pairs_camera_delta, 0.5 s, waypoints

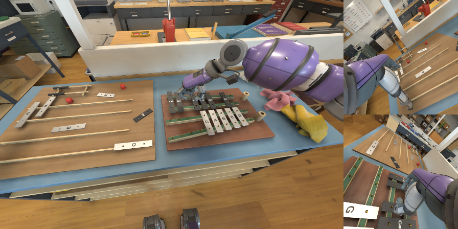R 79 -62 492, 1 62 79, -99 -12 11, 16, tips 17 25 107, 17 69 108, 7 43 74, -10 40 66. L -475 1 189, 0 62 79, 14 78 -61, 96, tips 15 12 123, 21 -106 124, 4 -106 125, -13 -107 122. Base. Head -8 52. Camera 412, 0 -62 -79

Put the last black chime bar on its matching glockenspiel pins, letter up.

R: position x=-202 y=+48 z=-9 rotation rx=+0.3 ry=+21.4 rz=+28.1 grip=+1 thumb thumb_x=-1 thumb_y=+0 thumb_z=+0 index index_x=+0 index_y=-1 index_z=+0 middle middle_x=+0 middle_y=+0 middle_z=+0 ring ring_x=+0 ring_y=+0 ring_z=-1 | L: position x=+0 y=+0 z=+0 | base forward=+0 left=+0 turn_left=+0.0
